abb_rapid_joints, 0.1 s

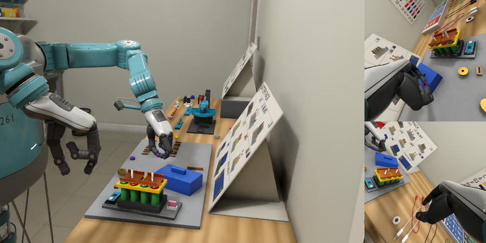R joints 110 76 -88 133 75 -71 47, 440 -265 198, 0 0 -100, 97 24 0, 12, tips 15 28 125, 15 66 125, 6 44 74. L joints 101 41 -106 111 64 -46 41, 510 97 73, 0 0 -100, -76 65 0, 4, tips 18 -33 106, 18 -61 107, 6 -44 65. Torso joints 281. Camera 700 -760 442, -14 95 -28, 99 15 2
T_ROB_R: MoveAbsJ [110.1,75.5,-88.2,133.1,74.7,-70.9,47.1], vmax, fine, tool0;
T_ROB_R: g_MoveTo 12.5;
T_ROB_R: Set_thumb [15.5,27.5,124.8];
T_ROB_R: Set_index [14.9,66.3,125.4];
T_ROB_R: Set_middle [6.2,43.7,74.4];
T_ROB_L: MoveAbsJ [101.5,41.3,-105.5,110.5,63.6,-45.8,40.9], vmax, fine, tool0;
T_ROB_L: g_MoveTo 4.3;
T_ROB_L: Set_thumb [17.5,-32.7,106.0];
T_ROB_L: Set_index [18.1,-60.5,107.5];
T_ROB_L: Set_middle [6.3,-43.5,64.9];
Set_torso [280.8];

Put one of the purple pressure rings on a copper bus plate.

T_ROB_R: MoveAbsJ [110.0,75.6,-88.2,133.1,74.7,-70.9,47.1], vmax, fine, tool0;
T_ROB_R: g_MoveTo 12.1;
T_ROB_R: Set_thumb [15.6,27.6,124.8];
T_ROB_R: Set_index [14.8,66.1,125.4];
T_ROB_R: Set_middle [6.1,43.8,74.7];
T_ROB_L: MoveAbsJ [101.6,32.8,-102.2,111.1,59.6,-53.4,53.0], vmax, fine, tool0;
T_ROB_L: g_MoveTo 0.0;
T_ROB_L: Set_thumb [17.9,-34.8,105.0];
T_ROB_L: Set_index [18.6,-57.1,106.1];
T_ROB_L: Set_middle [6.2,-43.5,65.1];
